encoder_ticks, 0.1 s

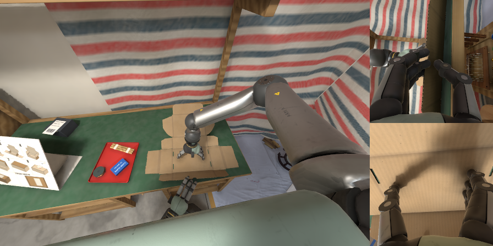R joints 88 21 -125 101 -55 -9 -96, 447 -106 758, 0 0 -100, -10 -100 0, 126, tips 0 -76 145, 23 74 146, 0 74 147, -23 74 146. L joints 2 28 -97 95 58 12 19, 291 -73 780, 76 -65 -2, -2 0 -100, 5, tips 0 14 145, 23 -13 147, 0 -9 145, -23 -16 148. Torso joints 745. Base. Head -10 50. Camera 127 -13 1467, 63 -11 -77, -17 -99 0
3049,2282,629,3200,1417,1950,961,126,0,-76,145,23,74,146,0,74,147,-23,74,146,2075,2363,945,3132,2703,2185,2266,5,0,14,145,23,-13,147,0,-9,145,-23,-16,148,745,0,0,2048,1935,2617

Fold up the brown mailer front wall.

3044,2283,627,3197,1424,1948,955,126,0,-74,145,23,72,148,0,73,147,-23,74,147,2072,2367,945,3136,2705,2182,2265,21,0,14,145,23,-13,147,0,-24,150,-23,5,138,744,0,0,2048,1935,2617
